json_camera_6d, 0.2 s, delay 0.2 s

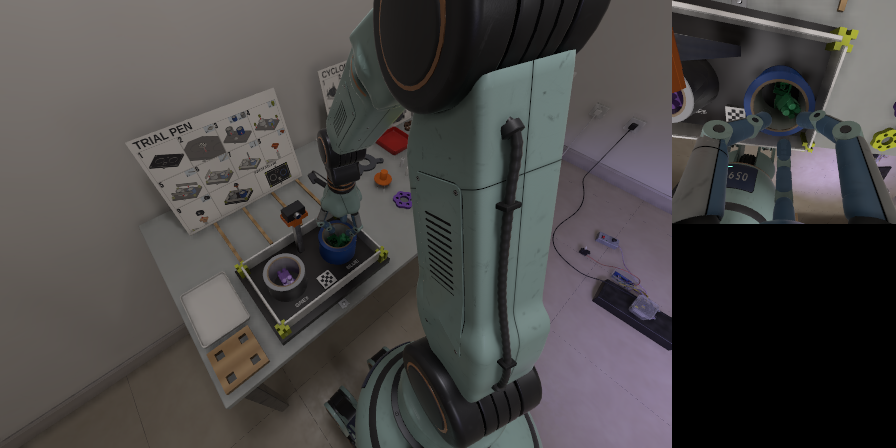R 14 5 714, 2 59 80, 95 -26 18, 33, tips 0 -25 147, 21 13 147, -21 12 147. Base. Camera 710, 0 -60 -80
{"arm": {"position": [0.014, 0.005, 0.714], "rotation": [-0.317, -0.759, 0.568, 0.948, -0.264, 0.175], "gripper": 0.033, "thumb": [0.000, -0.025, 0.147], "index": [0.021, 0.013, 0.147], "middle": [-0.021, 0.012, 0.147]}, "base": [0.000, 0.000, 0.000]}

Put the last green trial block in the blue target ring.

{"arm": {"position": [0.074, -0.018, 0.655], "rotation": [-0.318, -0.757, 0.571, 0.948, -0.266, 0.175], "gripper": 0.070, "thumb": [0.000, -0.043, 0.147], "index": [0.037, 0.021, 0.147], "middle": [-0.037, 0.022, 0.147]}, "base": [0.000, 0.000, 0.000]}
